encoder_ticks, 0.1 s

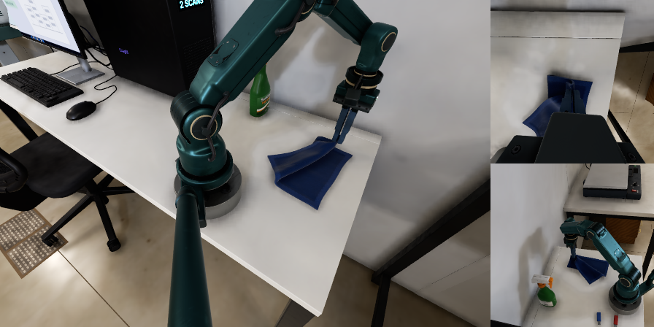R joints -17 42 76 1 62 -24, 346 66 53, 0 1 -100, 65 -76 -1, 3. Camera 17 -321 408, 14 69 -71, 98 -20 0
1854,2529,2916,2054,2748,1777,3

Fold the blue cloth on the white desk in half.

1877,2580,2903,2053,2710,1754,26
